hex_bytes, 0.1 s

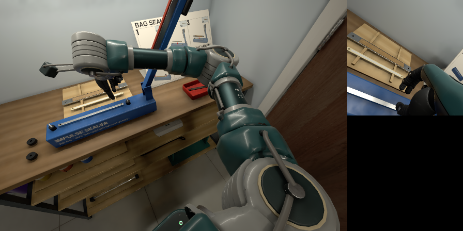R -228 343 397, 0 100 3, -33 -3 94, 23, tips 14 28 124, 24 66 125, 6 66 125, -10 40 66, -21 39 59. Base. Camera 473, 0 77 64, 100 0 0

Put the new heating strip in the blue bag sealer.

8BB8F288080080478DC10800800800800800800800800800800800800800800800800800800
